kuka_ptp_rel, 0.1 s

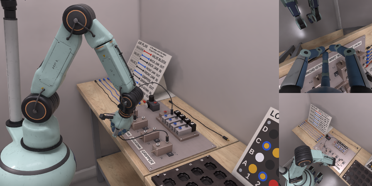R joints 38 17 132 33 49 -101, 245 -106 45, -5 45 -89, 82 53 22, 11, tips 0 -10 147, 17 10 146, -9 5 148. Torso joints 255. Camera -279 -1015 755, 53 73 -44, 81 -59 -2

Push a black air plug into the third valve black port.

PTP_REL {A1 -0.80, A2 0.61, A3 -0.23, A4 0.85, A5 -0.32, A6 0.34}
GRIP(9.3)
